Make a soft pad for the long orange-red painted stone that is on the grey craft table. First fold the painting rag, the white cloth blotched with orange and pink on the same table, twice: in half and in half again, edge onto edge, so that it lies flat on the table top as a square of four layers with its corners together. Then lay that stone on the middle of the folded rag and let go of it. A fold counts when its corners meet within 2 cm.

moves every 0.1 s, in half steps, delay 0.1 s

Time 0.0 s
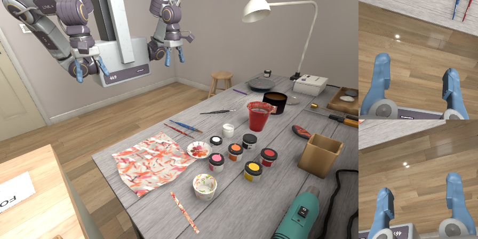C531 R425543390500600500426500433072e374487416 L492548445500600500426500433072e489488504

hold
B502496499
B507486496
B514473491
B521460487
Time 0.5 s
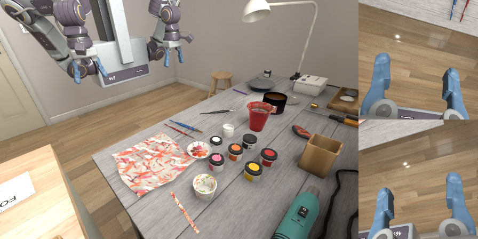C531 R423543387500600500425500434072e373487414 L491548442500600500425500433072e488488501

B525452485
B527448484
B526449484
B523455485
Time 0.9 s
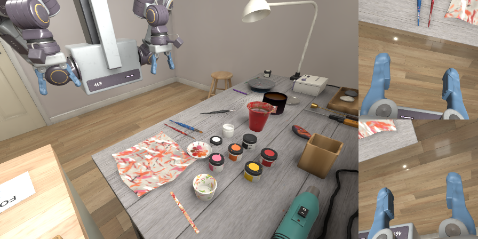C531 R410543364500600500422500437072e362487396 L479548416500600500422500437072e481488478

B519464488
B513476492
B506490497
hold
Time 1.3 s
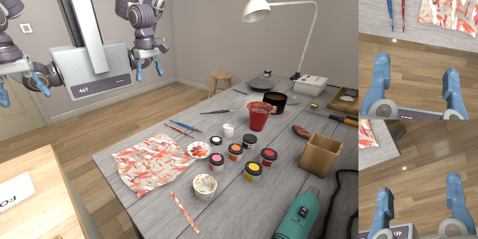C531 R400543349500600500420500440072e352487380 L471548398500600500420500439072e474488458

hold
hold
hold
hold
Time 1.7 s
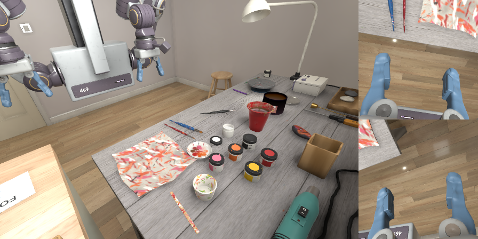C531 R401543350500600500420500439072e352487380 L472548399500600500421500439072e474488458

hold
hold
R514514504500484500473 L500516496500516500473
R529528509500466500500 L501532494500532500500
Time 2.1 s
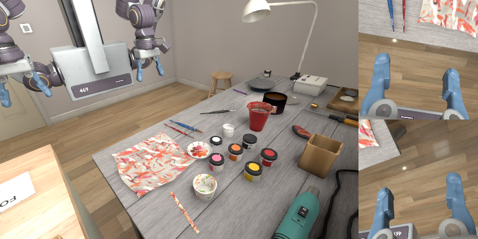C531 R401543350500600500421500439072e352487380 L472548399500600500420500440072e474488458

R545546516500446500500 L502552490500554500500
R557560519500432500500 L501564487500568500500
R566568523500422500500 L501574487500578500500
R570572525501416498500 L502578486500582500500
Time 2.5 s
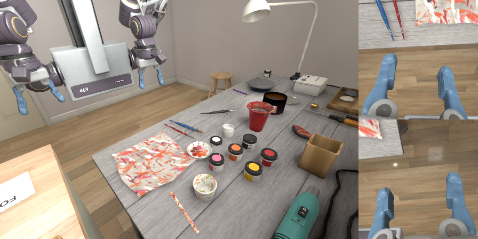C531 R408550352499600500441499419072e355488378 L472556397500600500406500465051e476490456

R574572527501414498500 L502582486499584502500
R574574525501414498500 L501582483497586501500
R574574525501412498500 L500582485497586501500
R574576525501412498500 L502580486498586499500
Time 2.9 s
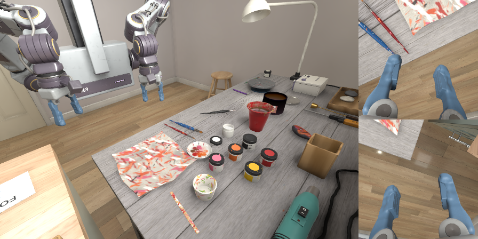C531 R419562356499600500484499401049e364490374 L472569395500600500401500510045e478493452

R570576525501412498500 L502578486500586500500
R564582522501414498500 L502576486500586500500e505526465
R561596521501422498500 L501578487500578500500
R555612518501432498500 L501578487497568501500
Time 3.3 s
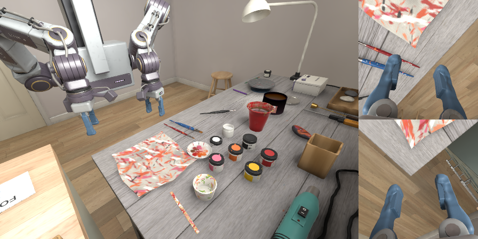C531 R430574359499600500531500405045e375494373 L472582393500600501416500554045e478496446

R544610515501444498500 L500570489498554499500
R532596512501456498500 L501556494498542499500
R518564508 L500536496498528499500
R509534504499486497500
